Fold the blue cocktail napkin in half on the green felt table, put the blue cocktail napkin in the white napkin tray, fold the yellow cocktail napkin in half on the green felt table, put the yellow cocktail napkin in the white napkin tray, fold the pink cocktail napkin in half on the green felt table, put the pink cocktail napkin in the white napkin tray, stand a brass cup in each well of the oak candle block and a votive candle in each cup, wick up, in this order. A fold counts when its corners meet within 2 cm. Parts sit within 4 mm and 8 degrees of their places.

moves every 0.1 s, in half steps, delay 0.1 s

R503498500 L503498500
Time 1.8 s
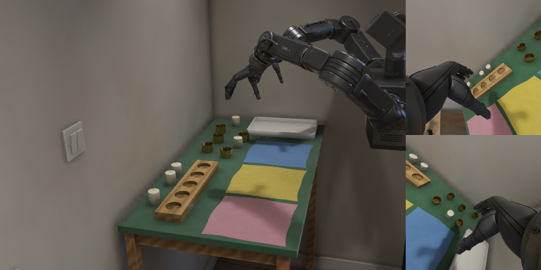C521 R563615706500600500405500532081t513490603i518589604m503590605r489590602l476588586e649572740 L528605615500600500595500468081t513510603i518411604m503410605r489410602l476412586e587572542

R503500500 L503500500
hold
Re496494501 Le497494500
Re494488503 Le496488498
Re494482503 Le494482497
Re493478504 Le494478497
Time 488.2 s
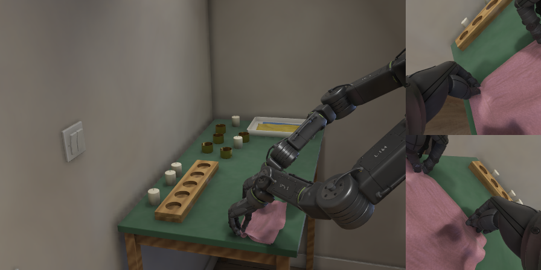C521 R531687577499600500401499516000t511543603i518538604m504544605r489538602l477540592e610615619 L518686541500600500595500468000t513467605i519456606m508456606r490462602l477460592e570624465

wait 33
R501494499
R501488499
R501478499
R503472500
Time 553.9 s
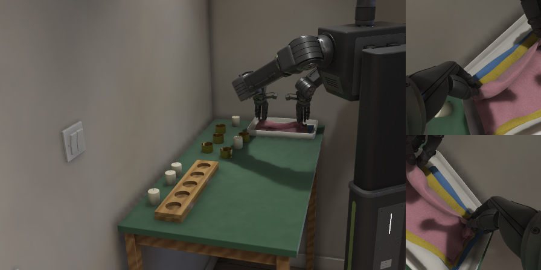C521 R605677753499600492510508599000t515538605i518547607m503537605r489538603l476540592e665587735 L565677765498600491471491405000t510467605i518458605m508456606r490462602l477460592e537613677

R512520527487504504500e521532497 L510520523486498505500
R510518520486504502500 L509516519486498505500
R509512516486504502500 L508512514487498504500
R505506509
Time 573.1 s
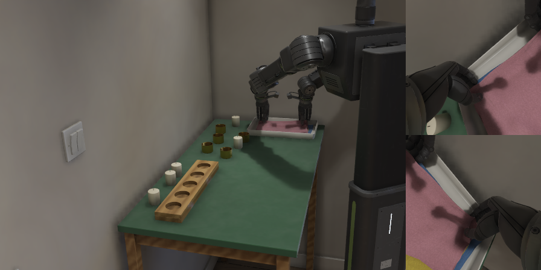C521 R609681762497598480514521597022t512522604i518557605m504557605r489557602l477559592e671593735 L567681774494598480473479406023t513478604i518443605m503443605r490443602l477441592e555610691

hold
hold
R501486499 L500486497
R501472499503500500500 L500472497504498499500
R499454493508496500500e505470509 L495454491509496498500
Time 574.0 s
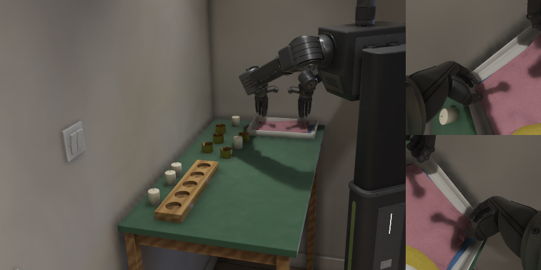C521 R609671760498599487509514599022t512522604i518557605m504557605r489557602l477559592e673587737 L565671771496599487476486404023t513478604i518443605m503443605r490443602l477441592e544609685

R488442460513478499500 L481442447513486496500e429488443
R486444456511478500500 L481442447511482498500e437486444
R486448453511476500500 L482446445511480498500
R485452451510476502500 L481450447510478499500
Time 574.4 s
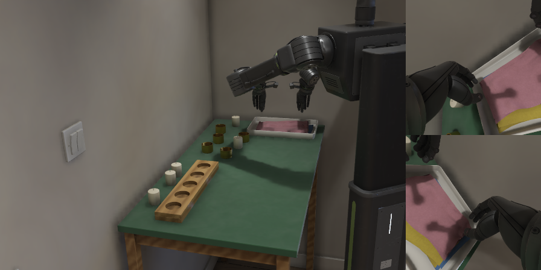C521 R606662754500600494497506600022t512522604i518557605m504557605r489557602l477559592e673580738 L562662763498600494485494401023t513478604i518443605m503443605r490443602l477441592e531608675

R486458453508476500500 L484458450509480498500
R489466458506480500500 L486466458506482497500
R491476467504484502500 L490476468504486499500
R495486480 L495486480
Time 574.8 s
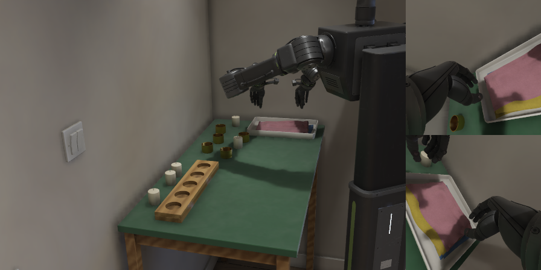C521 R604655747500600499484501599022t512522604i518557605m504557605r489557602l477559592e673576738 L559655756500600499496499400023t513478604i518443605m503443605r490443602l477441592e524607666

R498492489 L499492490
R502496496500498500500
hold
hold
hold
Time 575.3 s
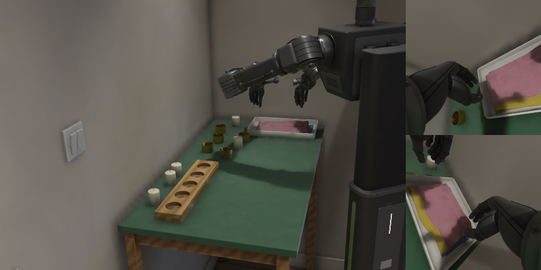C521 R603654745500600500481500598022t512522604i518557605m504557605r489557602l477559592e673575738 L558654754500600500498500400023t513478604i518443605m503443605r490443602l477441592e522606664

hold
hold
L503500500
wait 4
B500500507
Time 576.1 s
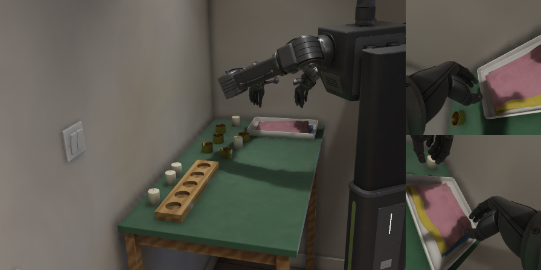C521 R603654745500600499481500598022t512522604i518557605m504557605r489557602l477559592e674575738 L558654755500600500498500400023t513478604i518443605m503443605r490443602l477441592e523606664

B500500519
B501499532
B501499544
B501499555
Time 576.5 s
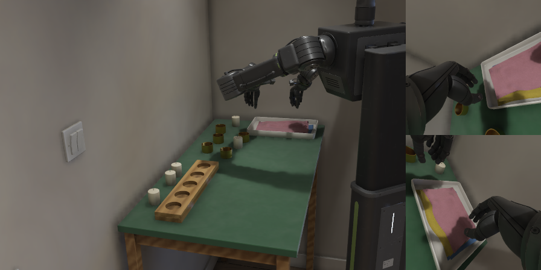C521 R596654743500600499474500597022t512522604i518557605m504557605r489557602l477559592e668575740 L550654749500600500505500400023t513478604i518443605m503443605r490443602l477441592e521606659

B501499563
B502498570
B502498574
B502499576
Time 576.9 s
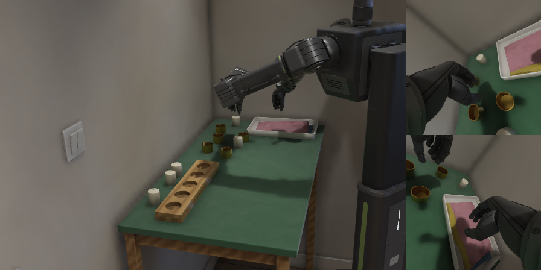C521 R574654733500600499456500590022t512522604i518557605m504557605r489557602l477559592e647575744 L529654731500600500524500403023t513478604i518443605m503443605r490443602l477441592e518606638

B501499576
B501499572
B501498566
L504498499 B502499558
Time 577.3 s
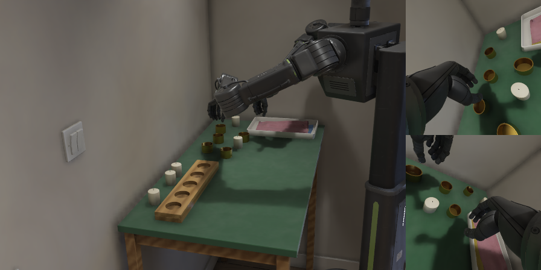C521 R553654718500600499437500578022t512522604i518557605m504557605r489557602l477559592e622575744 L509654705500600500545500411023t513478604i518443605m503443605r490443602l477441592e519606611

B501499549
B501499537
B500499524
B501500511
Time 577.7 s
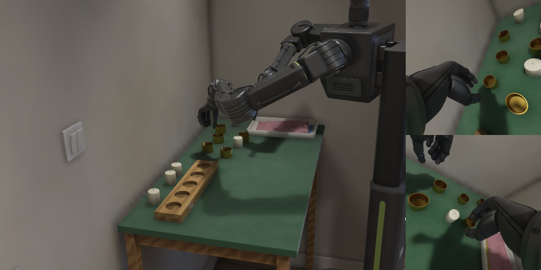C521 R542654706500600500427500569022t512522604i518557605m504557605r489557602l477559592e605575741 L500654688500600500556500417023t513478604i518443605m503443605r490443602l477441592e523606594

B502500511
B505498524
B509497541
B513496554
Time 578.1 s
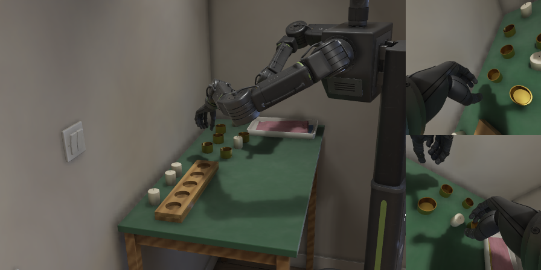C521 R537654702500600499424500564022t512522604i518557605m504557605r489557602l477559592e599575740 L497654681500600500561500421023t513478604i518443605m503443605r490443602l477441592e525606589

B514496562
B513496562
B512496554
B509497541
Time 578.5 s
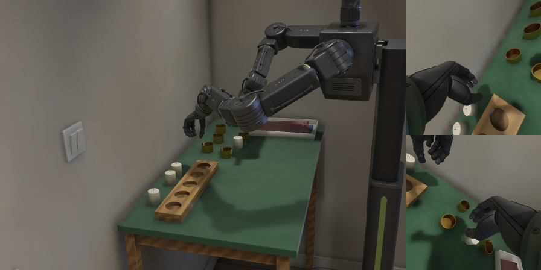C521 R522654687500600499413501550022t512522604i518557605m504557605r489557602l477559592e577575736 L485655660500600500574500433023t513478604i518443605m503443605r490443602l477441592e530606575

R506498500 B505498523
hold
hold
hold
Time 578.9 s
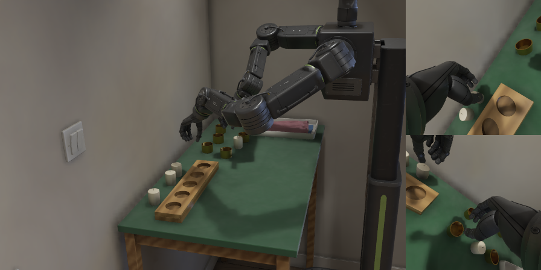C521 R518654682500600500411500545022t512522604i518557605m504557605r489557602l477559592e567575733 L483654652500600500578500437023t513478604i518443605m503443605r490443602l477441592e533606568

hold
hold
hold
Lt500503501i500496502m500498501r500501499
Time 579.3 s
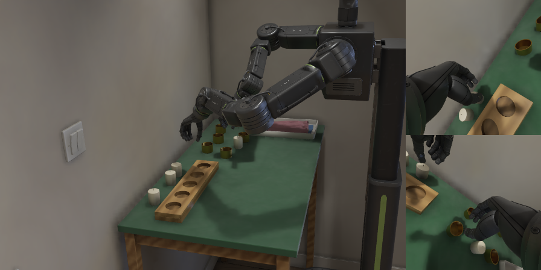C521 R518654682500600499411500545022t512522604i518557605m504557605r489557602l477559592e567575733 L483654652500600500578500437023t513478604i518443605m503443605r490443602l477441592e533606569

Lt500513502i501487502m500490502r500510494l501503499
Lt500524501i502476501m501478502r501520480l504518490
Lt500527498i502476498m502475500r502522464l506526474
Lt500520497i501483497m502477498r501512461l504520465
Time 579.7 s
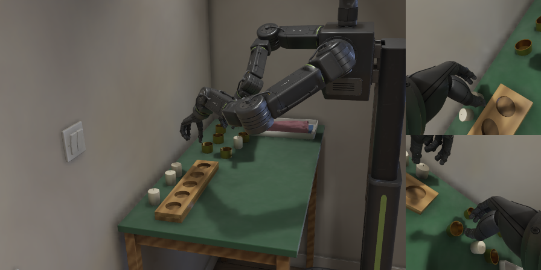C521 R518654682500600499411500545022t512522604i518557605m504557605r489557602l477559592e567575733 L483654652500600500578500437057t512495607i519424608m504428607r491459589l479453587e533606569

Li500491497r500503476l502508471
Li500494498r500499490l500501484
hold
Lr501500498l500499497
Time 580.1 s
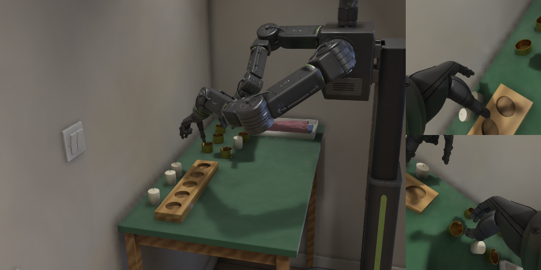C521 R518654682500600499411500545022t512522604i518557605m504557605r489557602l477559592e567575733 L483654652500600500578500437081t512510603i519414605m505410605r491466557l482468552e533606569

Rt500497501i500505502m500502501r500499500 Ll500500499
Rt500487502i501514502m500510502r501490494l501496499 Ll500500499
Rt500476501i502525501m501522502r501479480l504481490
Rt500473498i502525498m501525500r502477462l506473474
Rt500480497i501517497m502523498r500488463l504481465
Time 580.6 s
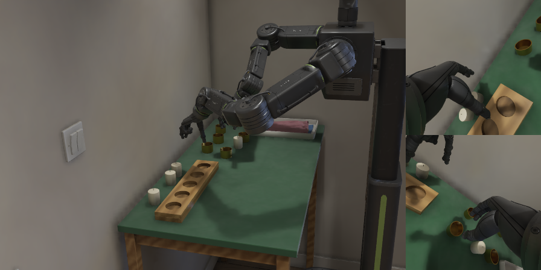C521 R518654682500600499411500545047t512510606i518572608m504567607r491546595l478552590e567575733 L483654652500600500578500437081t512510603i519413605m505410605r492466555l482468550e533606569

Ri501508498r501498476l502492471
Rr500503492l500499486
Rr500501497
R503498503t500504501i500497501m500497500r500500498l500501497 L504498502t500498501i500502500m500503500
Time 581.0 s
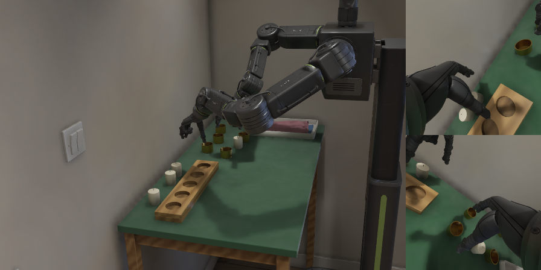C521 R518654682500600499411500545081t512490603i520588605m506589605r491534558l482532553e567575733 L483654652500600500578500437081t512510603i519413605m505410605r492466555l482468550e533606569

R501496518500498500500i500495500m500495500l500501497 L510496507t500496501i500504500m500505500
R500494538t500505501i500496500m500495500 L518494516t500495501m500505500
R497492568500494500500t500504500m500495500 L529492528500502500500t500495501i501500499m500505500
R495490589500492500500i500501499e543480558 L537488540500504500500i501498498
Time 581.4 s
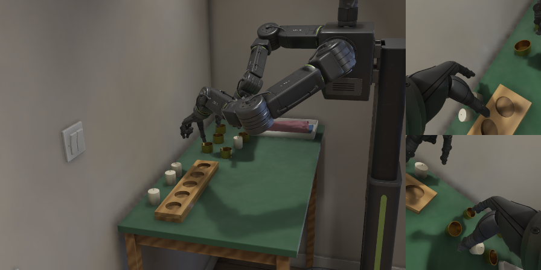C521 R518654684500600500410500544076t512494604i520581607m506585605r491534556l482533550e568574735 L484654653500600500578500437078t512507604i519420607m505415605r492466555l482468550e533607569

R494488603500492500500t500501500i500503498e552478566 L542486546i501497498
R494486609500492500500t500502500i500506498m500499500e557478565 L545486549500504500500i500492498
R494486612500492500500t500507501i500504499m500496500r500500499l501500499e558480560 L545486549
R493486610501492501500t500499500i500503498m499500500r501500500l501500500e560478556 L545486549500504500500t500501499i500494498m500501500
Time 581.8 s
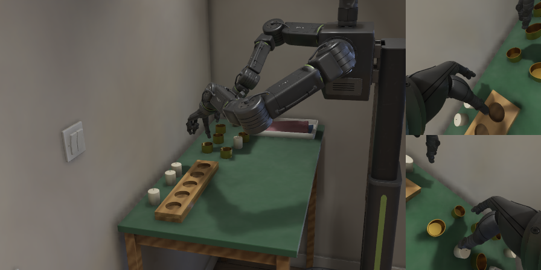C521 R517652700501600499408501540071t512497604i519580607m506582605r491534556l482533550e576571745 L490652660500600500577500436073t512504605i520419607m505418605r492466555l482468550e532608573

R493486610501492501500t500498500i501502499m500501500e563490554 L546486547500504500500t500495501i500503501m500505500r500500499l500500499
R494486609501492501500e564504552 L546486547500504500500t500500499i500501500m500501500r499500500e494506535
R493486610500492500500i501503498 L545486546500504500500t500498500i500502500m500501500
R493486610500492500500i500503498r499500500 L545486546500504500500t500491501i500504501m500503500r500500499l501499499
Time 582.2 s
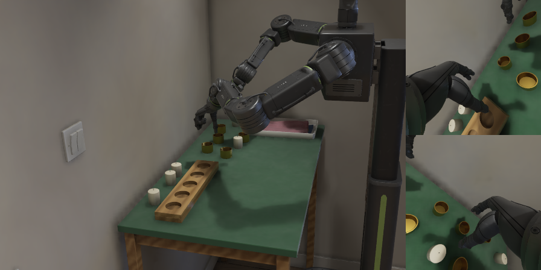C521 R515650718500600500407500536070t512498605i520579607m505582605r492534556l483533550e587569755 L497650668500600500575500434070t513501605i520416606m505421605r492466555l482468550e531609578

R493488610500490500500i500503498 L545488546t500502500i500497499m500498500r500500501l501500500
R494486609501490501500t500504500i500506498m500498500e548508529 L545486546500504500500i500498498
R494486609501492501500t501510501i500503499m500495500r500500498l500500498 L543486547i500497498r500500501l500500501e490492542
R494486609501492501500t501515501i500499500m500492500 L542486546500504500500e486480540
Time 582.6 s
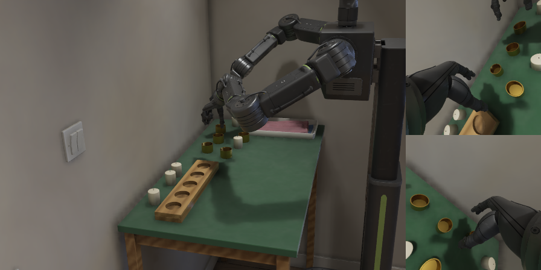C521 R514648736500600499405501530070t512498605i520579607m505582605r491534556l483533550e596569761 L505648676500600500574500433069t513501605i519419607m505419605r492467555l482467550e531610585

R493486602501492501500t500495499i500502498m500502500r500500501l500501500 L542488543i501497498e481470539
R492486592i500504498r500500501l500500501e521510511 L538488538500504500500i501497498e482466536
R495490575501494501500i501506498e515516508 L531490528t500499500i500494498m500502500e486472529
R498492557i501505498 L525492521t500490501i500498499m500506500r500500498l500500499e489476524
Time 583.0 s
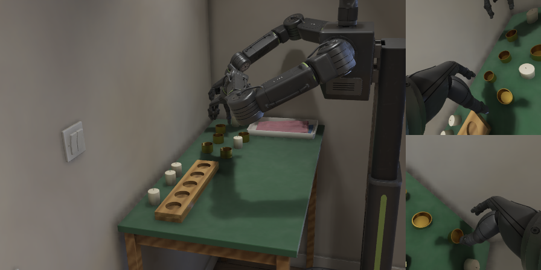C521 R512646754500600500403500526065t513501605i519578607m505580605r492534555l482533550e601570763 L511646683500600499573500431071t513503605i520421607m505418605r492466556l482467550e528606591

R499494534t500499500i501504498 L516494512t501482501i500502500m500509500l500500498e494484514
Ri500504498 Lt501481501i500504501m500508500r500500497l501500498
Ri500503498 Lt500509499i501493498m500495500r500500501l500500501
Ri500503498 Li501491497m500492500
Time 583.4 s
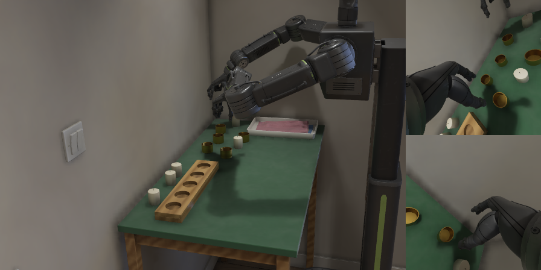C521 R512646761500600500403500524071t512497604i520579607m505582605r492534555l482533550e603571764 L514645687500600499572500431050t513488606i519424608m505426605r492466554l482467548e527603594

R503498497i500503498
Ri500504498
Ri500504498
Ri501504498
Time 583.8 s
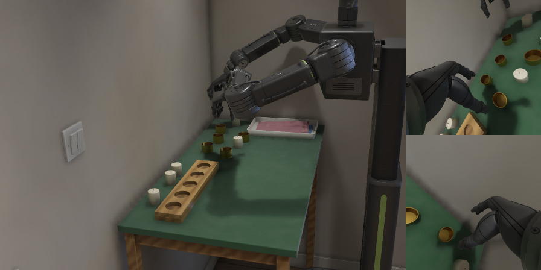C521 R512646761500600500403500524071t512497604i519579607m505582605r492534555l482533550e603571764 L514645687500600499572500431072t513503605i520419607m505419605r492466555l482467550e527603594

R502496493i501504498 L499500496
Ri501504498
Ri500503498 L500498494
Ri500503498 L502498496
Ri500503498
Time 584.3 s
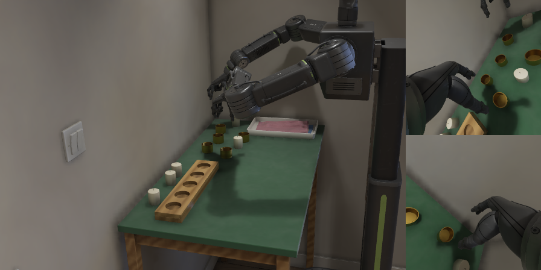C521 R512645761500600500403500524071t512497604i520579607m505582605r492534555l482533550e603571764 L514645686500600499572500431072t513503605i520419607m505418605r492466555l482467550e527603594

Ri500504498
Ri500504498
R503502497i500504498 L500502497
R503514497i501503498e496518498 L502514496e499516499
R503532497i501503498e496538498 L502532496e499534499
R500552497i501503498e494554497 L503552497e500552500
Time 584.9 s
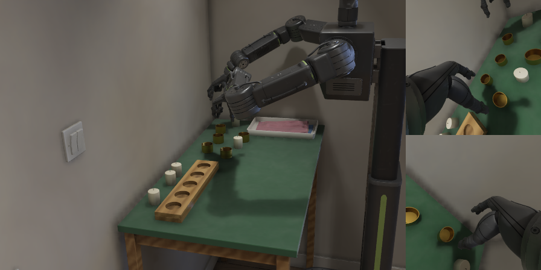C521 R512647761500600500403500524071t512497604i520579607m505582605r492534555l482533550e603571764 L514647686500600499572500431072t513503605i520419607m505418605r492466555l482467550e527603594

R500564497i500504498e492562497 L501564499e503560500
R500564497i500504498e492560497 L501564499e503560500
R503556497i500504498e494558497 L501558499e501556499
R503550497i500504498e496554498 L503552497e500554500
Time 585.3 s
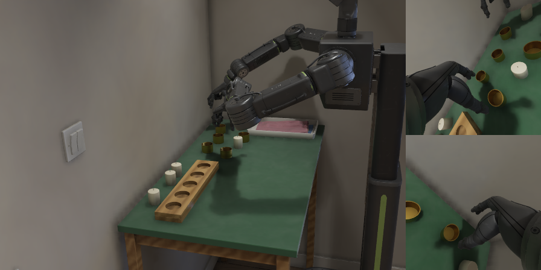C521 R512657761500600500403500524071t512497604i520579607m505582605r492534555l482533550e603581764 L514657686500600499572500431072t513503605i520419607m505418605r492466555l482467550e527612594

R503546497i500504498e497554500 L503548497e500552500
R502538496i500503498e499548499 L500538497e497546500
Ri500503498e496532498 L500524497
Ri501503498
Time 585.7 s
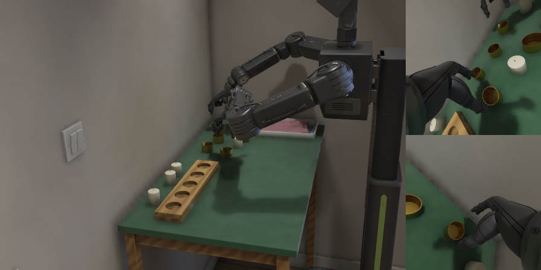C521 R512665761500600500403500524071t512497604i519579607m505582605r492534555l482533550e603589764 L514665686500600499572500431072t513503605i520419607m505418605r492466555l482467550e527621594

Ri501504498
Ri501504498
Ri500504498
R501500499i500503498
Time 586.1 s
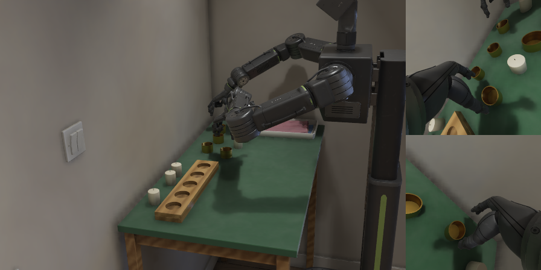C521 R512665761500600500403500524071t512497604i520579607m505582605r492534555l482533550e603591764 L514665686500600499572500431072t513503605i520419607m505418605r492466555l482467550e527623594

Ri500503498
R503504497500502500500t500502500i500504498m500498500 L501504499t500497500i500499499m500502500
R502510496500504500500i500504498 L503510497i500499499
R502522493500508500500t500502500i500504498m500498500 L504522496503500500500i500498499
R500534494500512500500i501504498 L503534494i500497498
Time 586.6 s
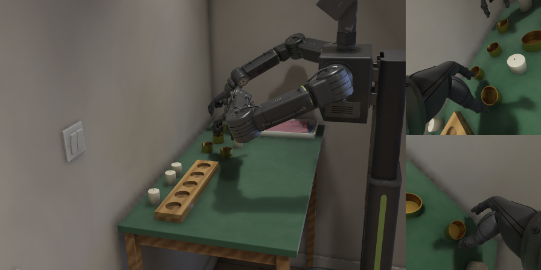C521 R512666761500600500403500525069t513498604i519579607m505580605r492534555l482533550e603591764 L514666686500600499572500431068t513501605i520421607m505420605r492466555l482467550e527623594

R500544494500512500500i501504498 L503546494i500496498
R502550496500510500500t500502500i500507498m500499500 L502550496i500495498
R503548497t500507501i500505499m500497500 L503550497t500495501m500504500
R503546497t500499500i500505498m500499500 L503546497t500500499i500494498m500501500
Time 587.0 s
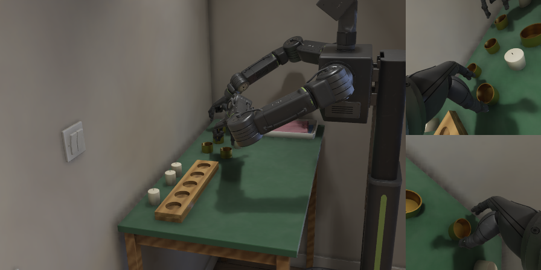C521 R512673760500600500405500531067t513500604i520580607m505579605r492534555l482533550e601595763 L514673686500600500572500431067t513500605i519421607m505420605r492466555l482467550e528627593

R503538497t500498500i500501499m500501500 L503540497t500501499i501497498
R502530496i500500499 L503530497i501498498m500498500
R502520496i500501499m500501500 L500520497i501498499
Ri501502498 Li500497498
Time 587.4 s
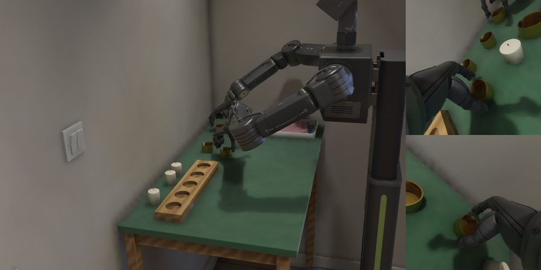C521 R512680760500600499405500532067t512500605i519580607m505579605r492534555l482533550e599599762 L514680686500600500572500431067t513500604i520420607m505421605r492466555l482467550e530630593

Li500497498
Rt500502500i500505498m500499500 Lt500496501i500494498m500502500
Rt500510501i500501501m500495500r500500499l500500499 L501500499t500488501i500498500m500506500r500500499l501500499
Rt500499500i500497500m499500500r500500501l501500500 Lt500501500i500497498m500499500r500500501l501500500
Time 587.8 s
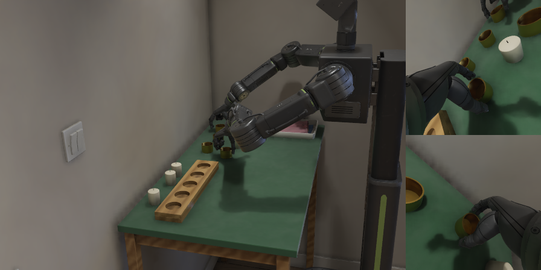C521 R512681760500600500405500532068t513500605i520582605m505579605r492534555l482533550e599600762 L514681686500600501572500431067t513500604i520421607m505421605r492466555l482467550e530631593

Rt500501500i500496500m500498500r500500501l500500501 Lt500501500m500501500
Rt500501499i500498499m500495500l500500501 Lt500498500i500499499m500505500r500500501
Rt500502499i500497499m500495500 Lt500497500i500503500m500505500
Rt500503500i500495500m500495500 Li500505500m500505500
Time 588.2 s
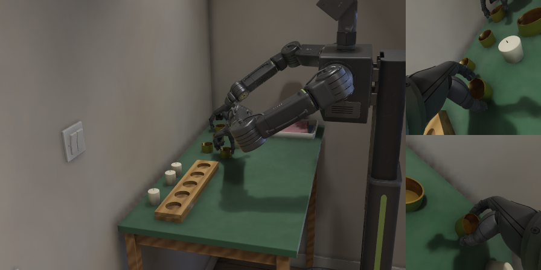C521 R512681760500600500405500532062t513503605i520580605m505576605r492534556l482533550e599600762 L514681686500600500572500431063t513497605i520418605m505424605r492467556l482467550e530631593

Rt500505500i500494500m500495500 Lt500498500i500504500m500505500
Ri500494500m500495500 Lt500497500i500503500m500505500
Rt500504500i500495500m500495500 Li500504500m500505500
Rt500499500i500495500m500495500 Lt500502500m500505500
